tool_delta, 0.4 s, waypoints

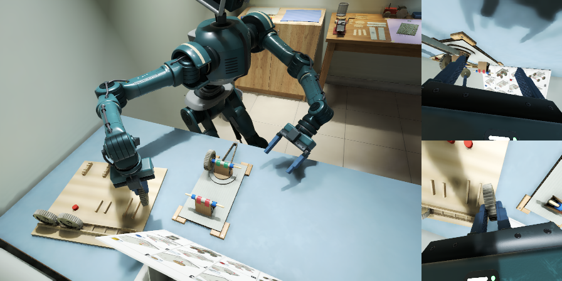R -267 597 423, -6 99 8, 96 3 27, 18. L 180 629 540, -67 62 -40, 51 0 -86, 100. Base. Camera 712, -6 69 72, 100 9 0

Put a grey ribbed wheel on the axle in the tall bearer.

R501561504494492553492 B500500500
